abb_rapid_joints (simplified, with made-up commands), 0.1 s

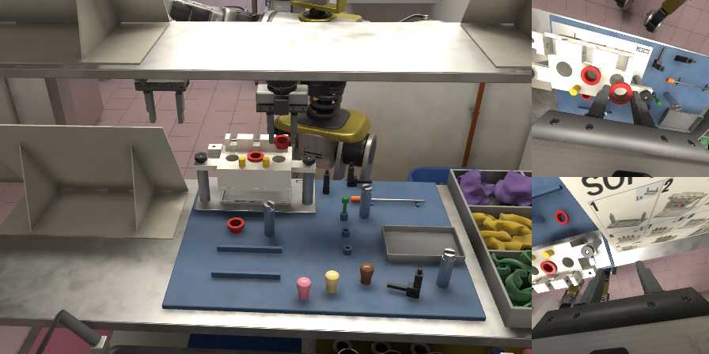R joints 120 37 -109 84 -67 92 24, 491 -201 1112, 1 0 -100, 34 -94 0, 54. L joints 113 23 -101 99 -69 86 -87, 409 51 1070, 0 0 -100, -34 94 0, 37. Torso joints 430. Base. Camera 1380 448 1637, -77 -35 -54, -40 91 -2
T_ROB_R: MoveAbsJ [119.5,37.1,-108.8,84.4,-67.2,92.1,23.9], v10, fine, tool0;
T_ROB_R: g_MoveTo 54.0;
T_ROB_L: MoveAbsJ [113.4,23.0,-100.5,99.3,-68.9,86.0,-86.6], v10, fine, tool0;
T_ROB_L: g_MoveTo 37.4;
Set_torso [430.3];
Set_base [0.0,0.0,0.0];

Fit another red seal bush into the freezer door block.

T_ROB_L: MoveAbsJ [111.8,21.4,-101.1,98.7,-70.3,84.4,-85.7], v150, fine, tool0;
T_ROB_L: g_MoveTo 31.6;
